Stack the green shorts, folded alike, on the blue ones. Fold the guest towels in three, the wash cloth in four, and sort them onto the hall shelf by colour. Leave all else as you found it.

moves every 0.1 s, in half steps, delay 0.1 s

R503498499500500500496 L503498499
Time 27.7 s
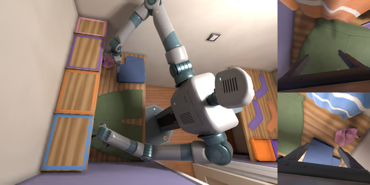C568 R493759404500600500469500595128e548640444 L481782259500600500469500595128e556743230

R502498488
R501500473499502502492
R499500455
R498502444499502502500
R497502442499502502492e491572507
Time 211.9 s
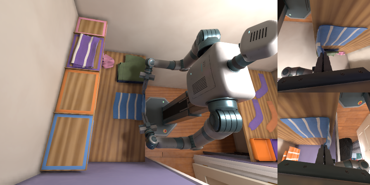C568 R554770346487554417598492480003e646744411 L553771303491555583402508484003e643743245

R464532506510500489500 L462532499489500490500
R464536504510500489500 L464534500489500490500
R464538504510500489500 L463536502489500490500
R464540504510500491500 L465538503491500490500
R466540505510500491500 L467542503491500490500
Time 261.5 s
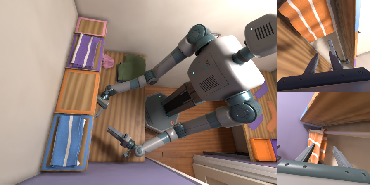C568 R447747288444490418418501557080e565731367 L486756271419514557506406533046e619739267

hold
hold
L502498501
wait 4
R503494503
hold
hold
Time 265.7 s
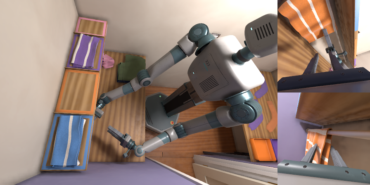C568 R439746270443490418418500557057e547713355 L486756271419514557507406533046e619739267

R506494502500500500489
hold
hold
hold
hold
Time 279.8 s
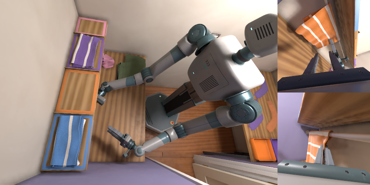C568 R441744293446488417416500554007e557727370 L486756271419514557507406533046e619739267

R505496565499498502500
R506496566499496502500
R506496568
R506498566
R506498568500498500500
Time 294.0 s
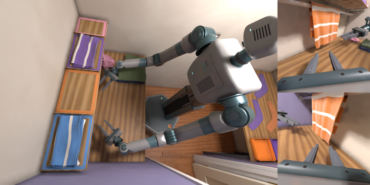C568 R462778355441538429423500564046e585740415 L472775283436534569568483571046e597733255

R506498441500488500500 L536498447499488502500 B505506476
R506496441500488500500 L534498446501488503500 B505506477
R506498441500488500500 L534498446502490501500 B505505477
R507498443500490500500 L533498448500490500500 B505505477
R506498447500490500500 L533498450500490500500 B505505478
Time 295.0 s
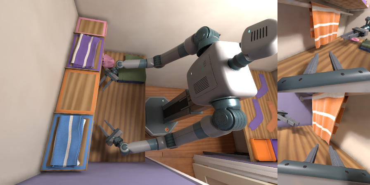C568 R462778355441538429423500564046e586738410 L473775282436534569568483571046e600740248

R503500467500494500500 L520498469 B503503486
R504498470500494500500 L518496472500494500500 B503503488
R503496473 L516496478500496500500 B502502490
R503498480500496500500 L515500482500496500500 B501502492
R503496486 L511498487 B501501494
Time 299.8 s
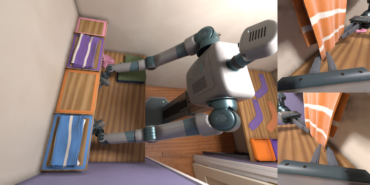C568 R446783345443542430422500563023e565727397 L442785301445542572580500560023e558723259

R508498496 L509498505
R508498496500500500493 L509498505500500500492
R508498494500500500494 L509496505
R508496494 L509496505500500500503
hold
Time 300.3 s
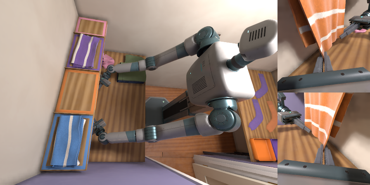C568 R447783344443543430423500563008e567728397 L443785302445542572580500560007e560724259

hold
hold
R502496501500500500495 L502496501500500500495
hold
hold
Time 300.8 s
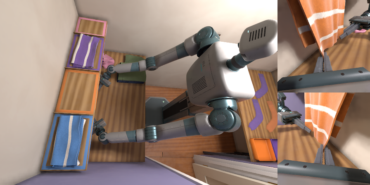C568 R447783343443543430423500563004e567729397 L444785303445542572580500560003e560725259

hold
hold
hold
hold
hold
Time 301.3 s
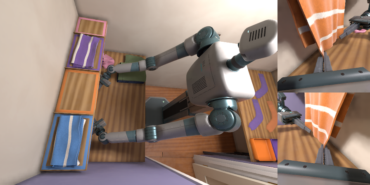C568 R447783344443543430423500563004e567729397 L444785303446542572580500560003e560725259

hold
hold
hold
hold
hold
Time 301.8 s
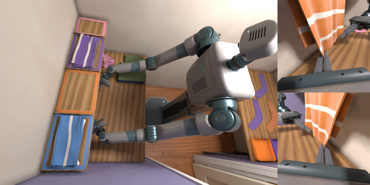C568 R447783344443543430423500563004e567729397 L444785303446542572580500560003e560725259

hold
R515486501497502497500 L517484500503500499500
R529472502491502495500 L532468499508498496500
R549454505486504491500 L556448497513496492500
R566438506481504489500 L573434496517496487500
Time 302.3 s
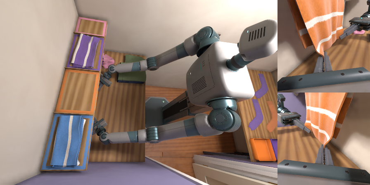C568 R449782344443542430423502564004e570731399 L445783303446542573580498561003e564727258

R575430505479506486500 L582426495520496486500
R576430506477506486500 L584424496522496485500
R577432504474506482500 L584424496526496481500
R580432503469506479500 L585426498530494476500
R585430505466506475500 L587424501533494473500
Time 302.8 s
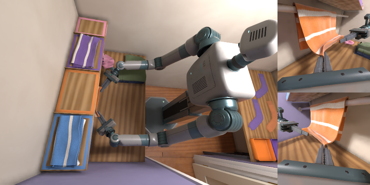C568 R466766345444537426429523566004e587739405 L465766302447537577575478562003e584737251

R589428506466506475500 L590424502533494473500
R592430505466506475500 L593426501533494473500
R594432504466506475500 L594432497533494473500
R594436504466506475500e575516499 L594436497533494473500
R592438505467506473500 L595442495531494473500
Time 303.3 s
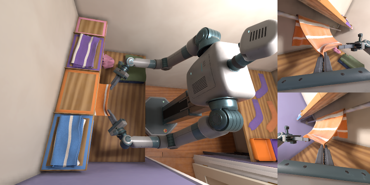C568 R486750345446529421440552560004e604744409 L485750302450529582564448557004e601743248

R594444505469506472500 L598448494530494470500e578512500
R599450507470506470500 L601454491528494468500
R607456508472504471500 L606458493528494468500
R614458508473504469500e596504500 L611460492527494467500
R616462507473504469500 L613462493527496467500
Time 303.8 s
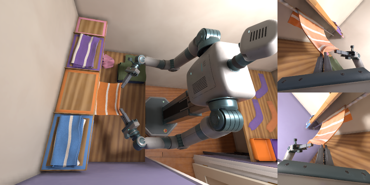C568 R506740345448523417455575549003e623746409 L505740302452523585548426547004e620745247

R614464506471504468500 L611464492527496467500
R604466507471504468500 L605466492528496469500e594494505
R590464510471506468500 L594466493528494469500e588492510
R568462511473506469500 L572464494527494467500e567492509
R548460513473506469500 L549462492525494466500
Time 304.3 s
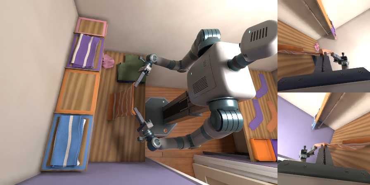C568 R532731345452517414479593530003e644745408 L532732303456517588523407530004e641744247

R523460512475506468500 L520460490523494466500
R500460513478506465500 L497458490519492464500
R476458513481508464500e457508495 L474456489518492462500
R459456513484508462500e436512494 L459454490516490461500
R447452513484508462500 L446452490514490460500
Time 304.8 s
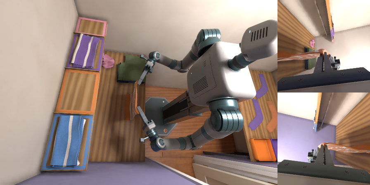C568 R536723345454515413503599516003e645745407 L535723304457515589498401516004e642744246

R440450513484508462500 L438452489513490462500
R433454515484510462500 L431452491513492462500
R429456515484510462500 L427456491513492462500e399496492
R429456515485510463500 L427458491513490462500e399494496
R431458514485510463500 L429460492512490460500e406490496
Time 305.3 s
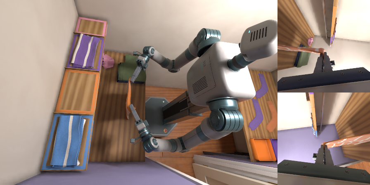C568 R522713346455518413533594503003e624747407 L521713304459518590468405505003e622744242

R436462513485510463500 L435462492512488460500e413486495
R438466512485510463500 L442466490511488462500e421484495
R440468513485512463500 L445470489511486464500e429484498
R443470512488514462500 L445470489509486463500e430482499
R443472512488516462500 L445472489510486461500
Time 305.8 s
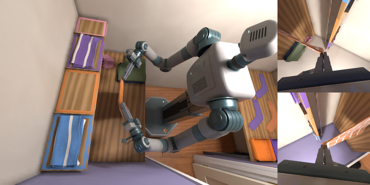C568 R506704346456522413561578489003e603744406 L506705304460522589439421492003e602741242

R445472510488516462500 L445472489510484461500
R445474510487514464500 L445474489510484461500
R448476509487514464500e432476482 L446476490510486461500
R448478509490514463500 L446476490510486461500
R446480509490514463500 L446478491509486463500
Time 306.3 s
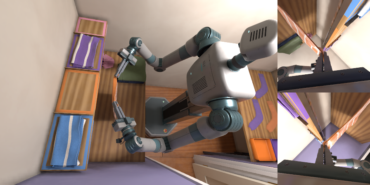C568 R494699347456526414580556476003e588740402 L494699304460527588420444480003e587737243

R447480507490514463500 L446478491509486463500
R447480507488514462500 L448480492509486463500
R449480505488514462500 L448484492510486461500
R449484505489514464500 L448486492509486463500
R458488504492512469500 L457486491507488468500
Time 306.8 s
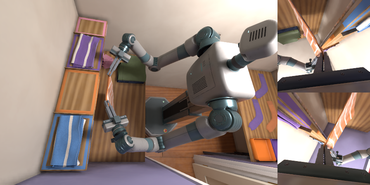C568 R483695346457531415589530465003e575733399 L483696304460531586410469470003e574731244

R467490503493508476500 L468488493504490476500
R482492504496506486500 L483492494503494486500
hold
R500496506
hold
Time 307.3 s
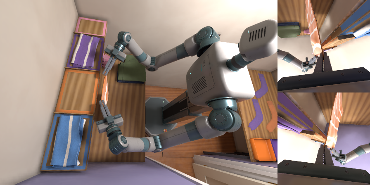C568 R477694346457534416590513459003e568729397 L476694303461534586408486464003e567727245

hold
hold
hold
hold
hold
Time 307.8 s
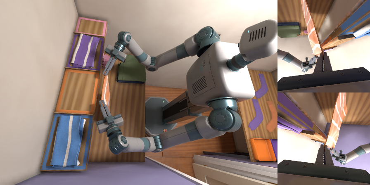C568 R477694346457534416590513459003e568729396 L476694303461534586408486464003e567727245

hold
hold
hold
hold
hold
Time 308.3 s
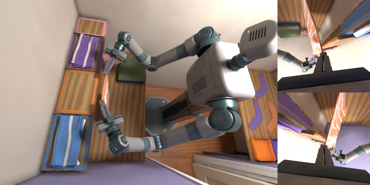C568 R477694346457534416590513459003e568729396 L476694303461534586408486464003e567727245

R511506504501500498500 L511506493499500497500e503504503
R524514504 L526514492
R541528504501498496500 L546526491499500496500
R556534503501498496500 L563532490498500493500
R564538504502496494500 L571536491498500493500
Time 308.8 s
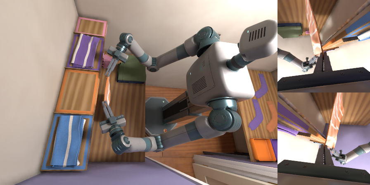C568 R481698346458534416591511460003e571731396 L482698303462535586408488464003e571729245

R571538504502496494500 L575536492498502493500
R573536503e556528497 L574534494
R578534502501498496500 L574532494498502495500
R578532502500498494500 L574530494498502495500
R576532501500496494500 L575532492498504495500
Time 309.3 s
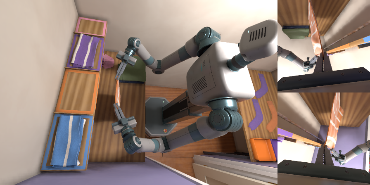C568 R498706345461536415592509461003e584739396 L498706302464537586407492465003e585736243

R571534502502494494500 L572536494499504496500e561520496
R569538503 L568540494499504496500e562520499
R566544504503494497500 L565546495498506495500e565518497
R564550504501494496500 L565550495
R563556503501494496500 L561554494497506497500
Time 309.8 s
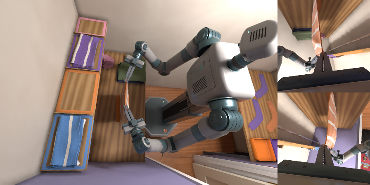C568 R513715345465538414593506465003e599744396 L514715302469539587405495468003e600741242

R562558505503496497500 L560556493497506497500
R559560506503496497500 L557556495497506497500
R557560505504494495500 L557556495495504496500
R554560504e563506501 L556558492495504496500
R554560504503494497500e565506497 L554560491497504497500
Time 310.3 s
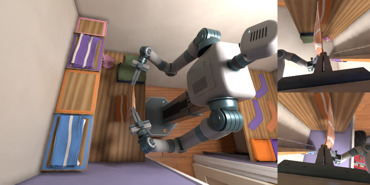C568 R527728345470540414595503468003e617747397 L527727302473541587404497472003e616743241

R552562502503496497500 L554562491497504497500
R552564502503496497500 L555564494497504497500e564502506
R554566502503496497500 L553566495495504496500e561500507
R553568506503496497500 L552566497495504496500e559498508
R553566506504494495500 L550564496495504496500
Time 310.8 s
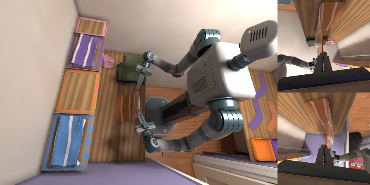C568 R539742344474542413596501472003e632748396 L539742301477543587403499475003e632744242

R551566505506494496500 L551564495495506496500
R551566505506494496500 L551564493495506496500
R552568503508494496500 L551564493493506495500
R549568505508494494500 L551566495491506495500
R545566503508494494500 L548566496491506495500
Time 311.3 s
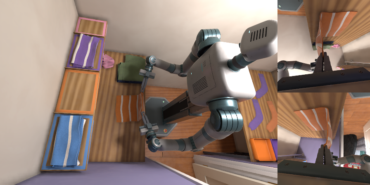C568 R550757344479545413597499476003e646746398 L551756301482546587402501479003e644743243

R538556505508496496500 L540558495491504495500
R530544506505496498500 L529544495e522496504
R519526507505498498500 L517528495494502498500e511498504
hold
R502504505 L502504494
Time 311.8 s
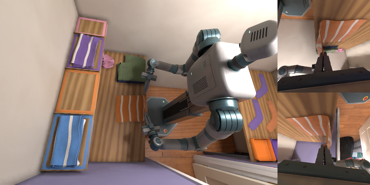C568 R557767344483549414598497478003e653745399 L558766302486550586402503482003e651741243

hold
hold
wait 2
R494508504503498497500 L496510494497500497500
R486518504506498494500 L489520494494500494500
R478532501510498489500 L481532493491502488500
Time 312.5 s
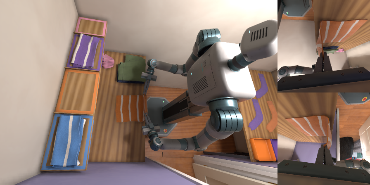C568 R557767344483550415598496479003e652745399 L558767301487551585402504482003e651741243

R472540501514498486500 L475542491488504485500
R468546499514498486500 L472550490486504485500
R466546501514498486500e441508494 L469552491484502486500
R465546503514498486500 L467550491484500486500
R465546503514500486500 L467548491486500486500
